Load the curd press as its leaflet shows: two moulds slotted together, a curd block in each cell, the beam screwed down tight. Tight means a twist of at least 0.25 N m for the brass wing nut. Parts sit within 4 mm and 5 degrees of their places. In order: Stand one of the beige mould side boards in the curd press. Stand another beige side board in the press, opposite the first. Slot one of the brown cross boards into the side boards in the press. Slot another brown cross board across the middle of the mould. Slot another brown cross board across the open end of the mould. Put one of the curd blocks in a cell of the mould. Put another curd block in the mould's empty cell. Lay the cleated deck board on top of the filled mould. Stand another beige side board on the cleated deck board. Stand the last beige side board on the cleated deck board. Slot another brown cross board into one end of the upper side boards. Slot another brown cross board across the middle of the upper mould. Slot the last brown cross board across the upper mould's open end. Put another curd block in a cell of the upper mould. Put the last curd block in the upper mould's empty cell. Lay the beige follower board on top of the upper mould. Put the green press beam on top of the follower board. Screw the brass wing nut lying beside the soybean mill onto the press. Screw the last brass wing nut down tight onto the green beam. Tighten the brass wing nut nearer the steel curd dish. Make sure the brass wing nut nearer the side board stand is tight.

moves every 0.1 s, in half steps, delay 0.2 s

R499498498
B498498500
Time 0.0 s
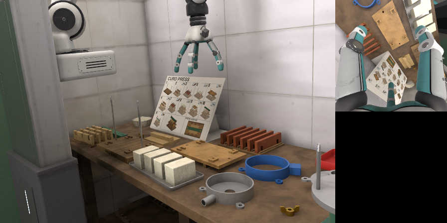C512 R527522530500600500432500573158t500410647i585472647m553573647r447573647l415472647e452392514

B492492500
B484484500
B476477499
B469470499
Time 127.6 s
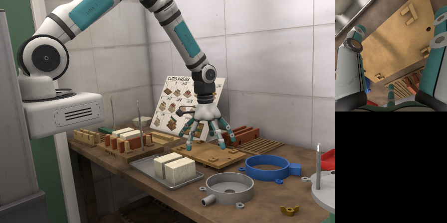C512 R528590518500600500581500559158t500409645i612464629m556577644r444577644l389464630e475446488

R498498499
hold
R498500499
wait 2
R499498498
R497502497
R495512496
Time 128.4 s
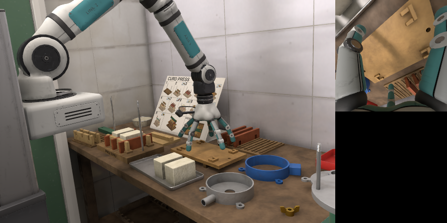C512 R528591519500600500580500560158t500409645i612464629m556577644r444577644l389464630e475447488

R495522496
R497528497
R499528498
R499524498501500498500
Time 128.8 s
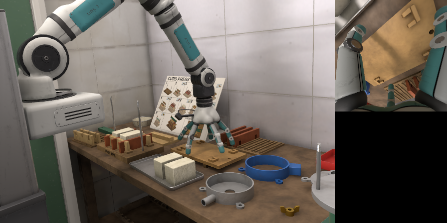C512 R527594518500600500580500560158t500409645i612464629m556577644r444577644l389464630e476448488

R501516498
hold
hold
hold
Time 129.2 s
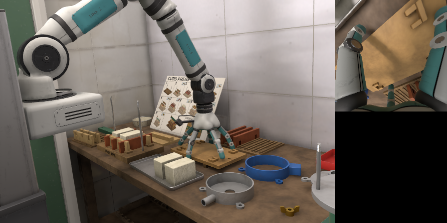C512 R527599518500600500580500560158t500409645i612464629m556577644r444577644l389464630e478451490

Rt500502500m498498500r503496501
Rt500512504m494492503r507491504
Rt500512504m494492504r507491504
Rt500511503m493490504r509487505
Rt500509502m491487504r508486504
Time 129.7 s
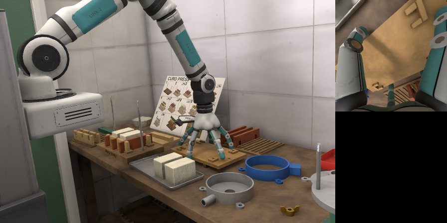C512 R528599518500600500580500560158t500415648i612464629m553573646r448573646l389464630e478451490

Rt500510502m492487504
Rt500512503m495490503r505489503
Rm498492503r503491503
Rm499493502r502492502
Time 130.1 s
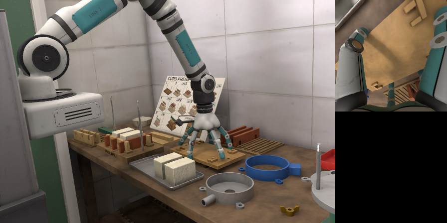C512 R527599518501600500580500560155t500414647i612464629m549570647r451570647l389464630e478451490

Rr501492502
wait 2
R498484499
R496464501
R487436509
R476414520
R455408539
